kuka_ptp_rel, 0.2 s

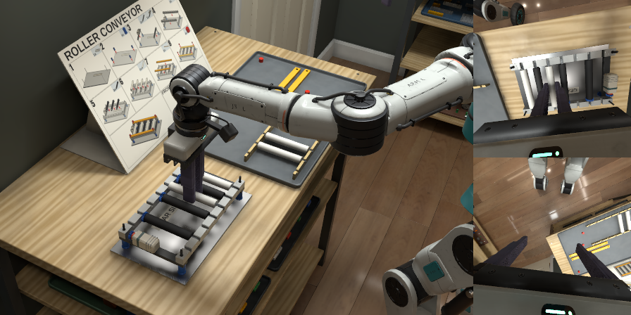R joints 116 4 -91 74 115 -98 72, 439 33 1103, 0 0 -100, 0 100 0, 128. L joints 96 100 -102 71 91 -84 3, 269 710 882, 0 0 -100, -53 85 0, 17. Torso joints 354. Base. Camera -530 1118 1732, 65 -41 -64, -51 -86 4

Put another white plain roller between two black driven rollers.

L: PTP_REL {A1 -0.32, A2 -0.02, A3 -0.54, A4 -0.01, A5 0.34, A6 0.80, A7 -0.02}
L: GRIP(0.0)
